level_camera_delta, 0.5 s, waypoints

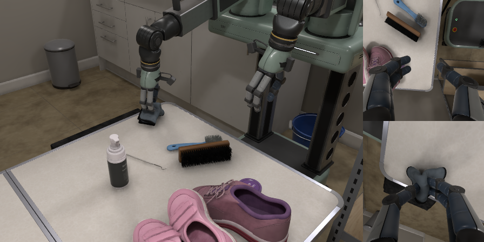R -100 555 979, -3 99 14, -31 13 -94, 9, tips 0 -13 146, 12 13 147, -12 13 147. L 208 410 748, -13 99 7, 74 5 67, 53, tips 0 36 146, 12 -34 147, -12 -34 147. Camera 615, 0 54 84, 100 0 0

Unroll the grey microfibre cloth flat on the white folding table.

R456482548543439505496t500502499i500499500m500499500 L500500500t500500500i500500500m500500500
